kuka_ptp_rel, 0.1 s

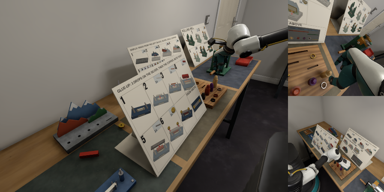R joints -19 97 115 47 -67 95, 435 -524 1007, 0 0 -100, 61 -79 0, 23, tips 15 20 124, 15 73 125, 7 44 74, -10 40 66, -21 39 60. Torso joints 361. Base. Camera 213 334 1345, 56 -64 -52, -77 -64 -4

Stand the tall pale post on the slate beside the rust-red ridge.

PTP_REL {A1 -0.48, A2 -0.73, A3 -0.25, A4 -0.84, A5 0.24, A6 -0.05}
GRIP(22.9)
